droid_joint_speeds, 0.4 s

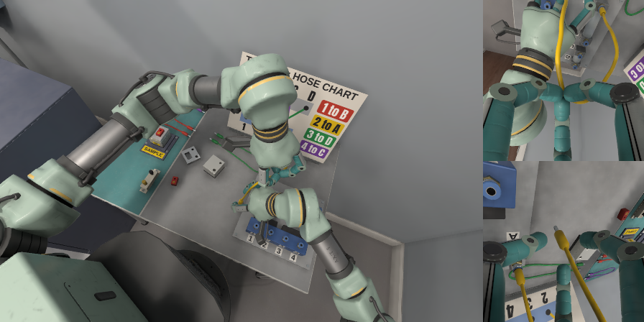R joints 66 27 -69 110 -125 91 136, 441 19 119, -4 51 -86, -6 86 51, 42, tips 0 -29 147, 25 14 147, -25 15 146. L joints 88 14 -55 99 -140 132 99, 481 -23 319, 11 -32 -94, 45 86 -24, 2, tips 0 9 134, 8 -5 134, -7 -6 134. Torso joints 381. Base. Camera 244 -64 765, 40 25 -88, 66 -75 9

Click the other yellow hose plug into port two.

[-0.04, -0.04, -0.03, -0.03, -0.05, -0.04, 0.01, 0.71, 0.000, -0.003, 0.002, 0.005, 0.004, 0.002, -0.006, 0.006, 0.002, 0.00, 0.00, 0.00, 0.00, 0.00, 0.00, 0.00, 1.00, 0.000, 0.000, 0.000, 0.000, 0.000, 0.000, 0.000, 0.000, 0.000, 0.000, 0.000, 0.000, 0.000]
